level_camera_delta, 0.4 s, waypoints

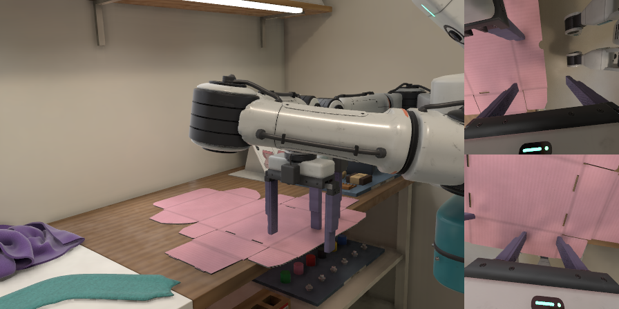R 211 363 968, -1 100 0, 66 0 75, 80. L 125 344 820, -2 100 2, 73 2 -68, 128. Base. Camera 380, -1 20 98, 100 4 0

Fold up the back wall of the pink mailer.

R503499494500501500504 L449474511501502498460 B500500500
